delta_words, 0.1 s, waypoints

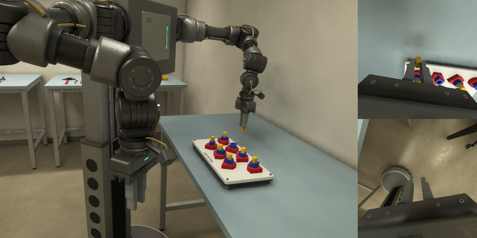R -78 351 493, 0 100 0, -44 0 -90, 20. L 317 391 1161, -1 100 0, 19 0 -98, 14. Base. Camera 1357, 1 31 95, 100 -4 0

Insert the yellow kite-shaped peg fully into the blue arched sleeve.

R right 0 tipaway 0 L left 50 up 10 near 90 cw 4 close 4 B500500500
